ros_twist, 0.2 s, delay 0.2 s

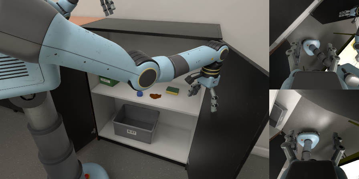R 628 -161 909, 0 0 -100, 0 -100 0, 104. L 395 341 1234, 27 -35 -90, -1 -93 36, 80. Camera 139 -576 1336, 33 78 -53, 92 -39 -1

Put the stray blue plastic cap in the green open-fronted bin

right_twist: {linear: {x: 0.000, y: 0.000, z: 0.000}, angular: {x: 0.00, y: 0.00, z: 0.00}}
right_gripper: {position: 0.104}
left_twist: {linear: {x: 0.081, y: -0.080, z: -0.105}, angular: {x: 0.05, y: -0.29, z: 0.08}}
left_gripper: {position: 0.080}
